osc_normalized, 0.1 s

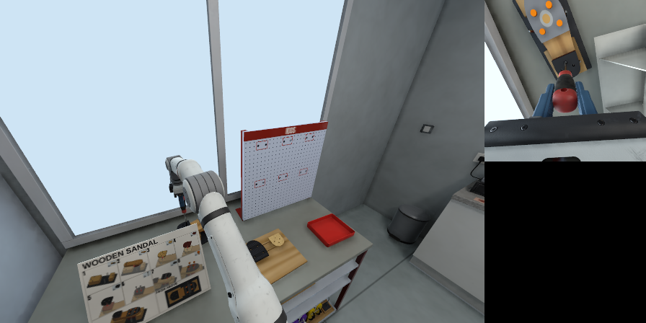R 752 113 284, 1 1 -100, -99 13 -1, 31. Base. Camera 7 112 843, 82 -38 -43, -42 -91 0

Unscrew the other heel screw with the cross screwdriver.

[-0.003, -0.002, -0.006, 0.000, 0.000, 0.143, 0.61, 0.000, 0.000, 0.000]
